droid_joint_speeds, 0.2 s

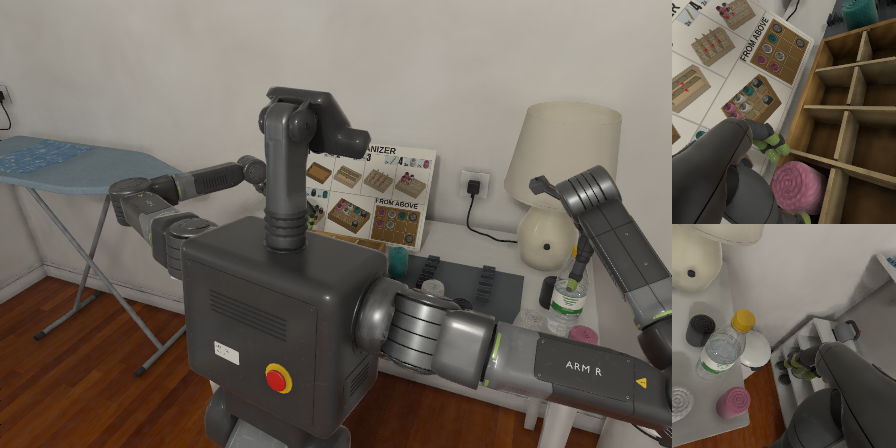R joints 64 82 -23 125 69 -104 61, 410 -414 233, 0 0 -100, 86 -50 0, 96, tips 15 -12 123, 21 106 124, 4 106 125, -13 107 122, -28 104 102. L joints 89 75 -80 102 94 -54 -12, 515 344 84, 1 1 -100, -81 59 0, 64, tips 15 -7 124, 24 -86 125, 6 -86 125, -10 -40 66, -21 -39 60. Torso joints 184. Camera -417 -391 738, 74 47 -48, 52 -85 -4

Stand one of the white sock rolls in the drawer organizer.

[0.00, 0.00, 0.00, 0.00, 0.00, 0.00, 0.00, 0.00, 0.000, 0.000, 0.000, 0.000, 0.000, 0.000, 0.000, 0.000, 0.000, 0.000, 0.000, 0.000, 0.000, 0.000, 0.000, 0.11, 0.00, 0.10, -0.01, 0.06, -0.20, 0.01, 0.33, 0.000, 0.000, 0.000, 0.000, 0.000, 0.000, 0.000, 0.000, 0.000, 0.000, 0.000, 0.000, 0.000, 0.000, 0.000, 0.000]
